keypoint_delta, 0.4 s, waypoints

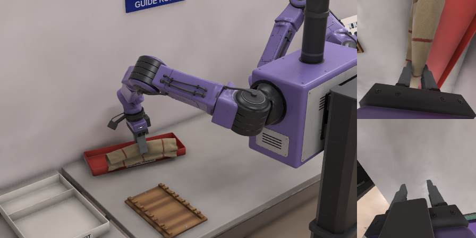R 260 918 1600, 0 100 -1, -51 1 86, 54. L -150 952 1614, 12 99 6, -39 0 92, 27. Base. Camera 1815, -1 46 89, 100 2 0

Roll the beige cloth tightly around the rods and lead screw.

R501500500 L497511510502501494497501507 B500500500
